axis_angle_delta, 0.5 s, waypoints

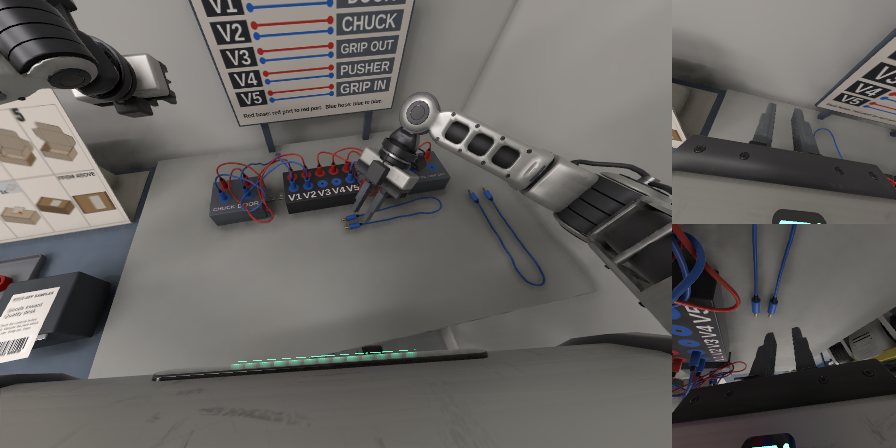R 391 -78 71, -35 44 -83, -79 -62 0, 23. L 555 300 238, 75 13 -64, 17 -98 0, 23. Base. Head -3 57. Camera 110 -4 465, 54 -3 -84, -6 -100 0

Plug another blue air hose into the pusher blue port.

right position: 0.2 0.4 -1.1; rotation: 0.01 0.00 -1.00 25.5
base: 0.0 0.0 0.0
head: 0.1 -0.1
